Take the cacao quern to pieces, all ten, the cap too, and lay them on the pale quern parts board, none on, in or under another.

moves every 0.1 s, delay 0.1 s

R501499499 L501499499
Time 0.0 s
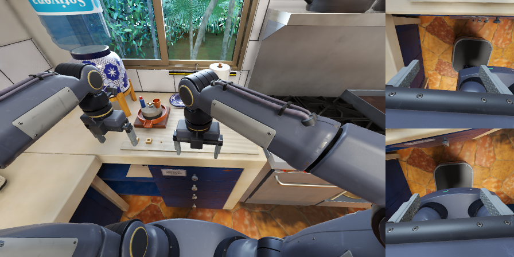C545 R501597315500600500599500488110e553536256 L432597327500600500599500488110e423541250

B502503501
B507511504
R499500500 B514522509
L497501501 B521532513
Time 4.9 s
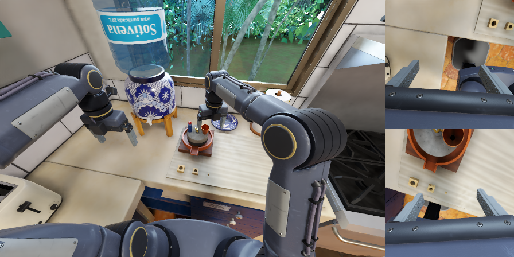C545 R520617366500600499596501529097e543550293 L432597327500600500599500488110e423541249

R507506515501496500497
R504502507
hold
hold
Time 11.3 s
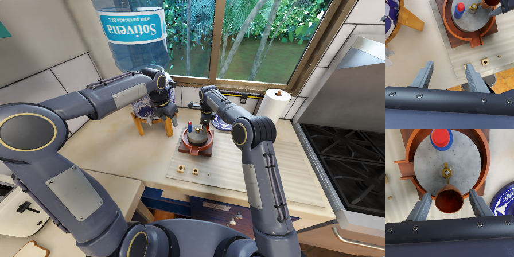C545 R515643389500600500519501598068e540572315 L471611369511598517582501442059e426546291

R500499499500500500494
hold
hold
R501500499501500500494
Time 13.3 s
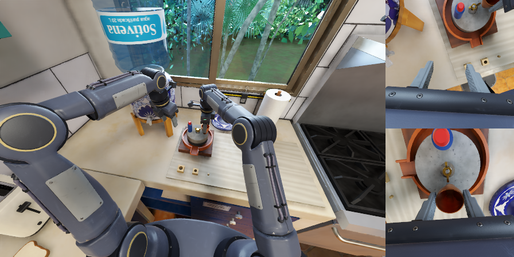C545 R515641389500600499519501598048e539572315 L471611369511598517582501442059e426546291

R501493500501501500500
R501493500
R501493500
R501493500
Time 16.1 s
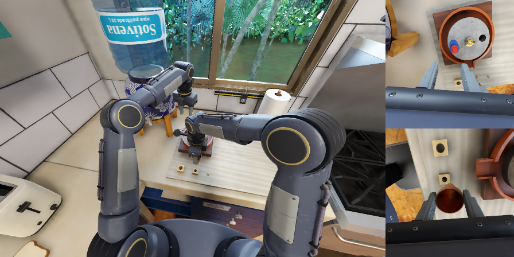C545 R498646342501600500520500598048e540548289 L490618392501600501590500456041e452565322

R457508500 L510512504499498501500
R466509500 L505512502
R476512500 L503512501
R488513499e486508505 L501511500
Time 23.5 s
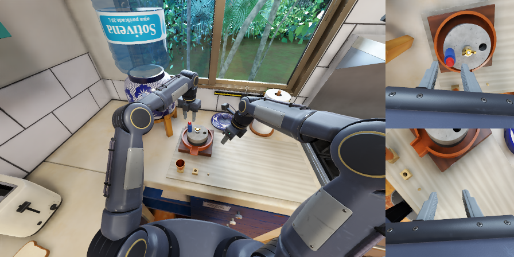C545 R538630358481597518568500573046e565543277 L493630393500600500590500457040e453569325

L500517498
L500511498
hold
hold
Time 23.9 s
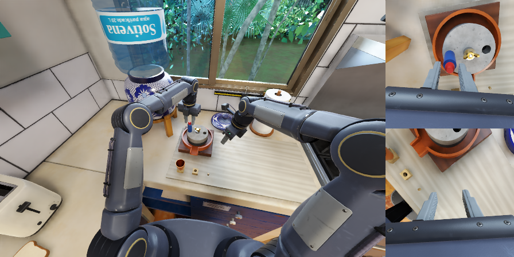C545 R538630358481597518568500573046e565543277 L493635393500600500590500457032e453569326

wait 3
L500501500500500500492
L500502501
L500502501
hold
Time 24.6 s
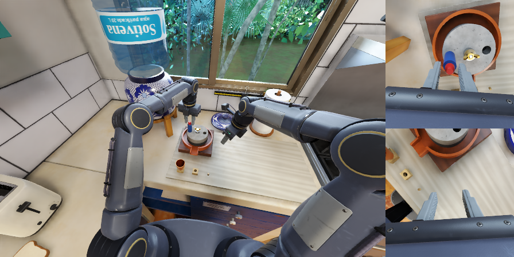C545 R538630358481597518568500573046e565543277 L493635394500600500590500457025e453570326

hold
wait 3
L499499498500500500476
hold
hold
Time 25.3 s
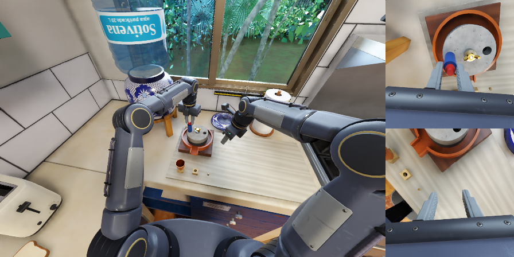C545 R538630358481597518568500573046e565543277 L493635394500600500590500457017e453570326

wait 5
L500499499
L500498499
L500497500
L500496500
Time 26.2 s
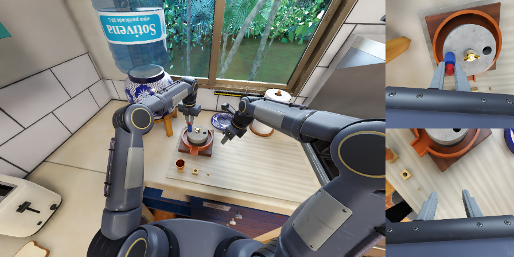C545 R538630358481597518568500573046e565543277 L493635394500600500590500457017e453570326

hold
L500497499
L500496499
hold
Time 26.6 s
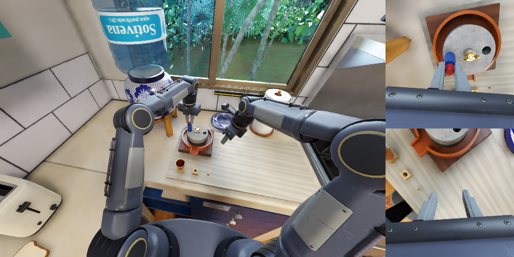C545 R538630358481597518568500573046e565543277 L493634394500600500590500457017e454570326

L499497499
L499497499
L499496499
L500496498
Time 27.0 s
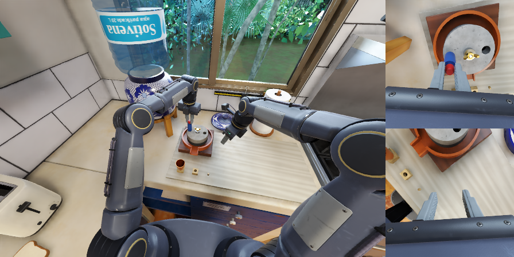C545 R538630358481597518568500573046e565543277 L493633394500600500590500457017e453570326

hold
L500497499
hold
hold
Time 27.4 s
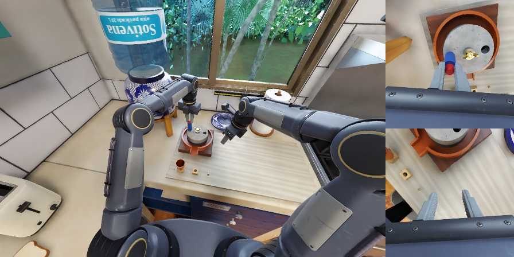C545 R538630358481597518568500573046e565543277 L493632394500600500590500457017e454570326

hold
hold
hold
L499499499
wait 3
L499496499
L499492499
L500491498
L500491498
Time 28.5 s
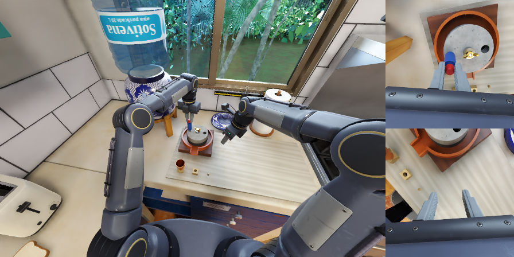C545 R538630358481597518568500573046e565543277 L493631394500600500590500457017e454570326

L499491498
L499491498
hold
hold
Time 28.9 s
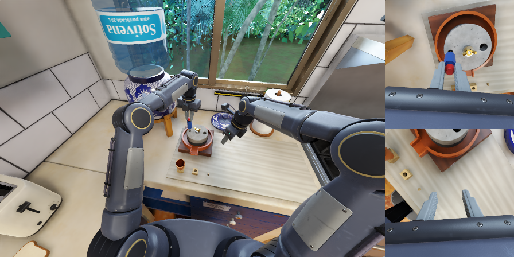C545 R538630358481597518568500573046e565543277 L493627394500600500590500457017e454569325

L500499499
hold
hold
L501491498
L502484497
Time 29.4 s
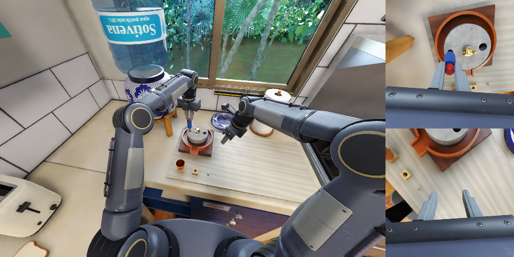C545 R538630358481597518568500573046e565543277 L493626394500600500590500457017e454569325

L502483494500503500500
L501486491500506500500
L501494485500510500500
L503501480500513500500
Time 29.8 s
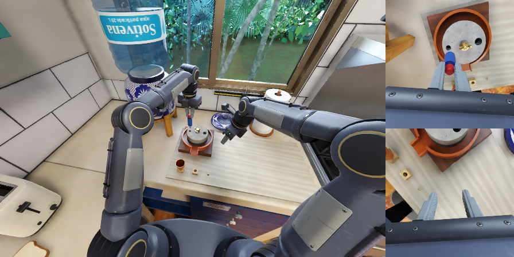C545 R538630358481597518568500573046e565543277 L494621391500600500588500452017e455567323

L503503479500515500500
L504502479500515500500
L503502479500515500500
L504502479500515500500
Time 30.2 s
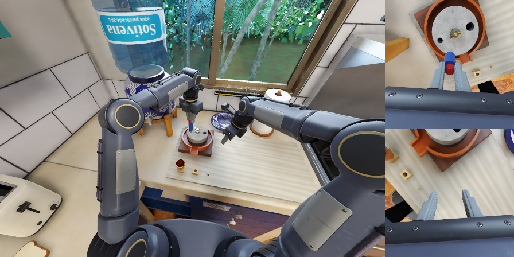C545 R538630358481597518568500573046e565543277 L496622383500600500575500434017e450562319

L503503479499515500500
L503504479499515500500
L503503479500515500500
L502502478500515500500
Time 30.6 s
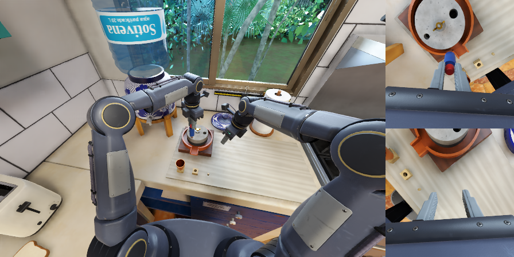C545 R538630358481597518568500573046e565543277 L497624373500600500556500417017e446557314

L501502478500515500500
L502502479500515500500
L503502479500515500500
L503502479500515500500
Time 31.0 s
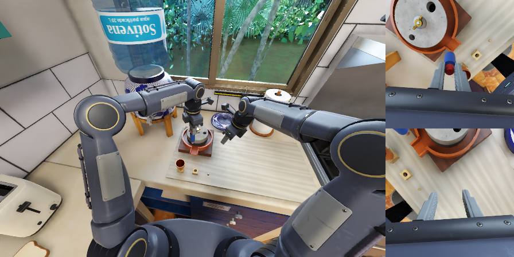C545 R538630358481597518568500573046e565543277 L498626364500600500535500406017e442554310

L502502479500514500500
L503502479500515500500e492498496
L504503478500515500500
L505504478499515500500
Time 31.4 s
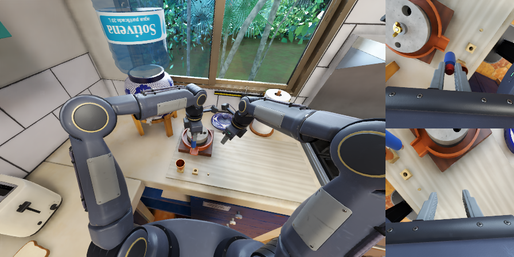C545 R538630358481597518568500573046e565543277 L499627356500600501514501401017e439552308

L504506478499515500500
L503508477500515500500
L502513473500515500500
L503518470500514500500
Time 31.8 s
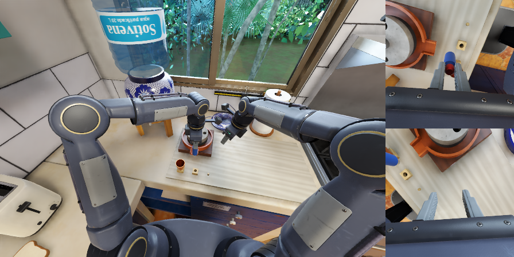C545 R538630358481597518568500573046e565543277 L501630347500600500494500400017e438551306

L502521476500510500500
L501521485500506500500
L500519493
L500515497500501499500
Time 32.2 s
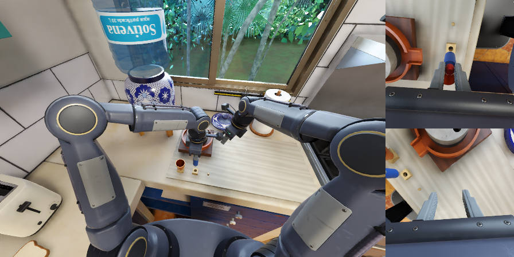C545 R538630358481597518568500573046e565543277 L502641339499600500481500402017e438551306

L500508499
L500502499500500500500
hold
hold
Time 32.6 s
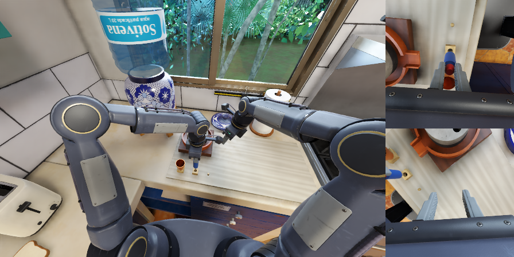C545 R538630358481597518568500573046e565543277 L502643339500600500481500402017e438552307

R499501497501499502500 L499499499
R497504494503497504500 L499500499
R494506492504495506500 L499501499
R492507490504494507500 L499502499
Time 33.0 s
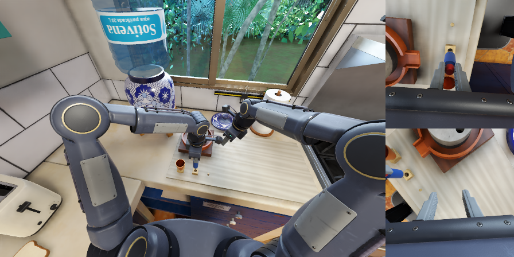C545 R536631357475595520565501576046e567542275 L502643339500600500481500402017e438552307

R491507489505493508500
R490508488506492509500 L500501499
R491509487506492510500 L500502498
R491510486505492510500 L499502498
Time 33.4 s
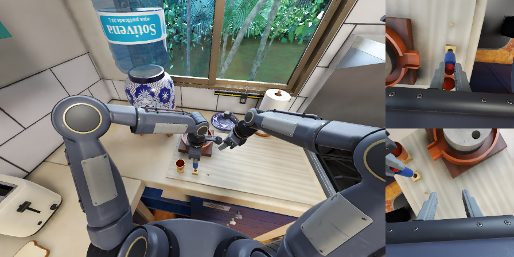C545 R533635353463590523557502582046e571543273 L502644339500600500481500402017e438552307

R491509486505492509500 L499501498
R490508486506491509503 L499501498
R489508486506491510500 L499502498
R489508487505492510500 L499502499
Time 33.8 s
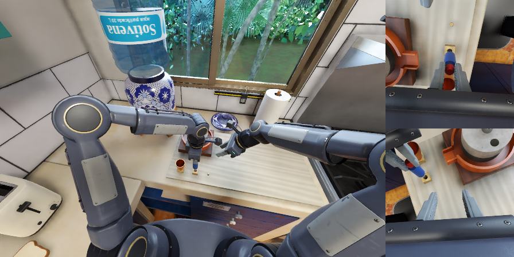C545 R528639346446580525545502589047e578545272 L501645338500600500480500402017e438552308

R490509487505492510500e511507506
R491510487506491509500 L500501499
R489511488506491509500 L500502499
R486513489505492509500 L500502499
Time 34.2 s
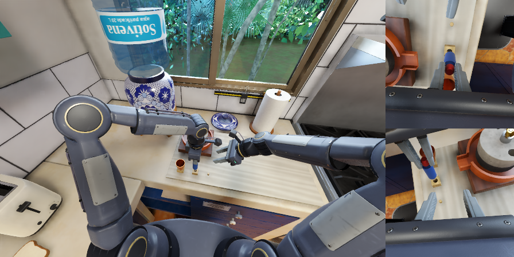C545 R524644342432570523533500594049e584548275 L501646338500600500481500402017e438553308

R480517491503493508500 L500502499
R476519493502494507500 L500502499
R474518494502495506500 L499502499
R478516495502496505500 L499501499
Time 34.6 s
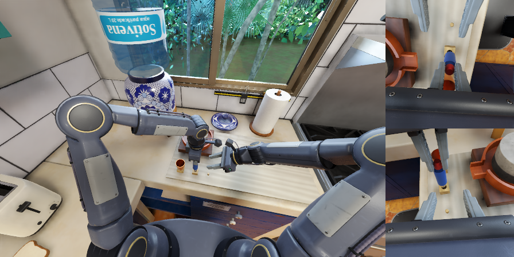C545 R515651339423561519524500597049e589556285 L501647338500600500481500402017e438553308

R483512495501496504500 L500501499
R488509496501497503500
R493504498
hold
